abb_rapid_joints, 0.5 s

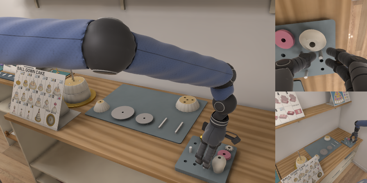R joints 85 76 -119 60 -64 23 -93, 560 -916 70, -4 16 -99, -99 15 7, 23, tips 0 -23 177, 15 22 178, -15 22 178. Torso joints 914. Base. Camera -150 -1113 788, 72 49 -49, 52 -85 -10
MoveAbsJ [85.3,75.8,-118.6,60.5,-64.2,22.8,-93.2], vmax, fine, tool0;
g_MoveTo 22.6;
Set_thumb [0.0,-23.4,177.0];
Set_index [15.2,21.7,178.4];
Set_middle [-15.2,21.7,178.3];
Set_torso [913.7];
Set_base [0.0,0.0,0.0];

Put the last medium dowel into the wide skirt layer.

MoveAbsJ [83.6,75.3,-118.4,59.9,-62.6,23.4,-92.4], vmax, fine, tool0;
g_MoveTo 22.3;
Set_thumb [0.0,-23.5,176.9];
Set_index [15.2,21.6,178.5];
Set_middle [-15.2,21.8,178.3];
